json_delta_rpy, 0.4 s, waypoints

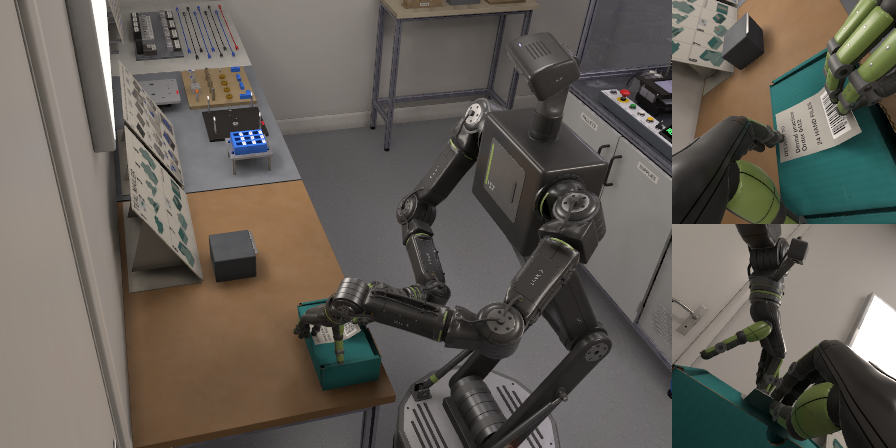R 477 94 100, 90 10 -43, 42 6 90, 0, tips 15 38 123, 21 50 124, 4 50 125, -12 50 121, -28 49 110. L 568 149 94, 5 14 -99, -31 94 12, 96, tips 15 12 123, 21 -103 125, 4 -106 125, -12 -107 122, -28 -104 102. Base. Camera 908 1225 1278, -25 -76 -60, -96 28 4

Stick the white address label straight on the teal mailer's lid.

{"right": {"position": {"x": 0.3, "y": 0.2, "z": 0.5}, "grip": 0.04, "thumb": {"thumb_x": 0.0, "thumb_y": -4.8, "thumb_z": 0.0}, "index": {"index_x": 0.0, "index_y": 5.5, "index_z": -0.1}, "middle": {"middle_x": 0.0, "middle_y": 6.5, "middle_z": 0.0}, "ring": {"ring_x": 0.0, "ring_y": 6.6, "ring_z": 0.0}, "little": {"little_x": 0.1, "little_y": 5.6, "little_z": 0.0}}, "left": {"position": {"x": -0.4, "y": 0.9, "z": -2.8}, "rotation": {"roll": 0.5, "pitch": 0.2, "yaw": 0.1}, "thumb": {"thumb_x": -0.4, "thumb_y": 0.3, "thumb_z": 0.1}, "index": {"index_x": 0.1, "index_y": -4.6, "index_z": -1.5}, "middle": {"middle_x": 0.5, "middle_y": 0.6, "middle_z": 0.2}, "little": {"little_x": 0.0, "little_y": -0.1, "little_z": 0.1}}, "base": {"forward": 0.1, "left": -0.1, "turn_left": 0.0}}
